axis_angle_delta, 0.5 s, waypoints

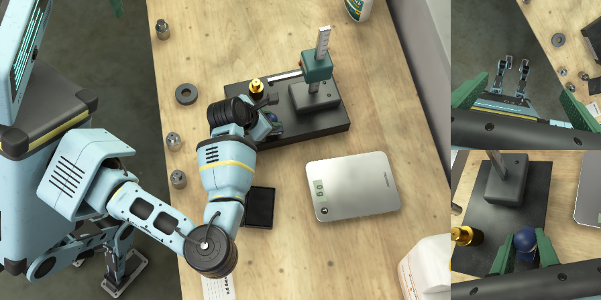R 454 -472 125, 57 -21 -80, -35 -94 0, 30. L 361 -56 399, 0 0 -100, 0 -100 0, 110. Camera -136 -826 1429, 32 28 -91, 59 -81 -4

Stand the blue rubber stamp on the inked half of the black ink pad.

right position: -5.7 -3.1 1.2; rotation: 0.01 0.00 -1.00 33.2; gripper: 2.4
left position: 0.0 0.0 0.0
